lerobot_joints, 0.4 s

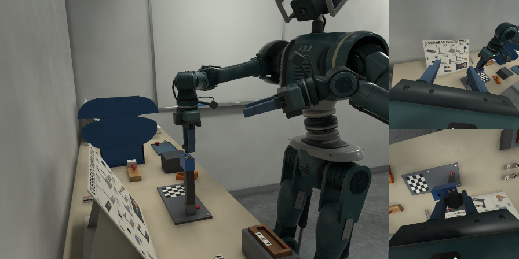R joints 80 6 -81 68 78 -93 61, 516 16 249, 0 1 -100, -1 100 1, 36. L joints -14 55 27 133 -102 47 -8, 442 286 403, 81 -50 -30, -53 -85 0, 65. Torso joints 503. Base. Camera 802 963 526, -30 -93 -22, -95 31 -3
{"right_j1.pos": 79.6, "right_j2.pos": 5.7, "right_j3.pos": -81.4, "right_j4.pos": 68.2, "right_j5.pos": 78.0, "right_j6.pos": -92.7, "right_j7.pos": 60.8, "right_grip.pos": 33, "left_j1.pos": -14.4, "left_j2.pos": 54.9, "left_j3.pos": 26.6, "left_j4.pos": 133.4, "left_j5.pos": -102.1, "left_j6.pos": 46.7, "left_j7.pos": -8.4, "left_grip.pos": 59, "t1.pos": 503.5, "forward.pos": 0.0, "left.pos": 0.0, "turn_left.pos": 0.0}

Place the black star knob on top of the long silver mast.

{"right_j1.pos": 79.8, "right_j2.pos": 6.1, "right_j3.pos": -82.1, "right_j4.pos": 68.5, "right_j5.pos": 78.5, "right_j6.pos": -92.4, "right_j7.pos": 60.9, "right_grip.pos": 22, "left_j1.pos": -14.5, "left_j2.pos": 54.8, "left_j3.pos": 26.6, "left_j4.pos": 133.4, "left_j5.pos": -102.2, "left_j6.pos": 46.7, "left_j7.pos": -8.5, "left_grip.pos": 59, "t1.pos": 504.2, "forward.pos": 0.0, "left.pos": -0.3, "turn_left.pos": 0.0}
